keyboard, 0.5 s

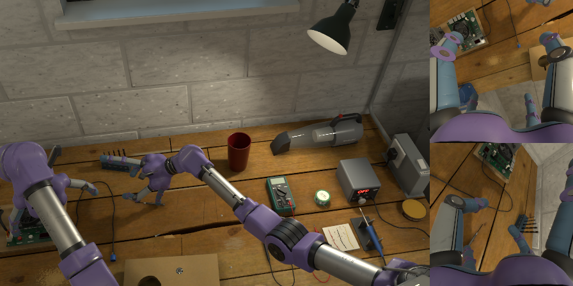R -288 1162 868, -82 57 5, 6 0 100, 68, tips 0 -51 179, 145 0 158, 0 36 168, -140 0 163. L -424 955 619, -4 98 17, 83 -6 55, 195, tips 0 110 179, 110 0 179, 0 -110 179, -110 0 179. Camera 2154, 0 74 67, 100 -1 0

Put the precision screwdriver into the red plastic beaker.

R> r2 x37 thumb 0 19 -16 middle 0 -11 -2
